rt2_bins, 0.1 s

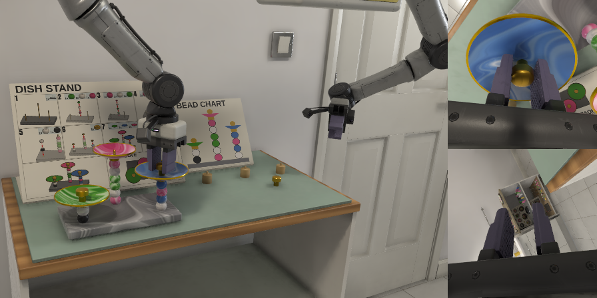R 128 -188 970, -64 63 -44, 31 -31 -90, 26. L 29 397 959, 0 0 -100, 80 60 0, 25. Base. Camera -898 745 1304, 84 -46 -29, -46 -88 5

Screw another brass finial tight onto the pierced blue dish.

0 128 128 128 128 128 128 186 128 128 128 128 128 128 148 128 128 128
